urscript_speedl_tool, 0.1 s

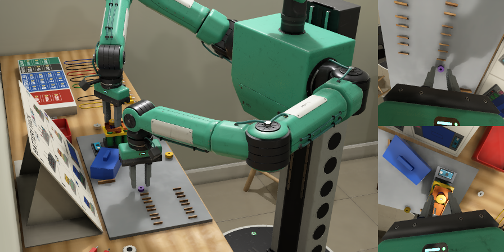R -211 807 1565, 0 100 1, -75 0 66, 36. L -108 880 1336, 0 100 0, -95 0 -31, 28. Camera 1767, 1 46 89, 100 -3 0

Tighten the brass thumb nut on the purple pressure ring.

speedl(in_tool([0.003, -0.006, -0.004, -0.04, -0.07, -1.15]), a=5) # right
rq_move(172) # right
speedl(in_tool([0.000, 0.000, 0.000, 0.00, 0.00, 0.00]), a=5) # left
rq_move(190) # left
